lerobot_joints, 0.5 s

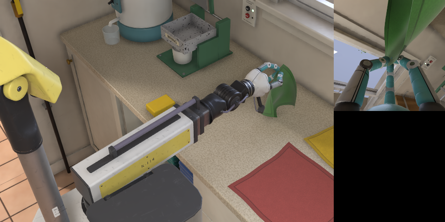R joints 86 13 13 -1 -8 -89, 102 -707 1124, 7 -99 -15, 100 7 0, 5, tips 0 -8 146, 9 8 148, -9 8 147. Torso joints 680. Camera -737 270 2114, 63 -39 -67, -57 -82 -6
{"j1.pos": 85.7, "j2.pos": 13.0, "j3.pos": 13.0, "j4.pos": -0.7, "j5.pos": -8.5, "j6.pos": -89.1, "grip.pos": 4, "thumb_x.pos": 0.0, "thumb_y.pos": -7.6, "thumb_z.pos": 145.8, "index_x.pos": 9.1, "index_y.pos": 7.9, "index_z.pos": 147.6, "middle_x.pos": -9.2, "middle_y.pos": 7.8, "middle_z.pos": 147.4, "t1.pos": 679.9}

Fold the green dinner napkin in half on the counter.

{"j1.pos": 83.1, "j2.pos": 12.6, "j3.pos": 12.6, "j4.pos": -17.8, "j5.pos": -9.0, "j6.pos": -71.8, "grip.pos": 0, "thumb_x.pos": 0.0, "thumb_y.pos": -2.3, "thumb_z.pos": 143.2, "index_x.pos": 9.4, "index_y.pos": 5.2, "index_z.pos": 147.0, "middle_x.pos": -9.1, "middle_y.pos": 5.6, "middle_z.pos": 147.0, "t1.pos": 679.9}
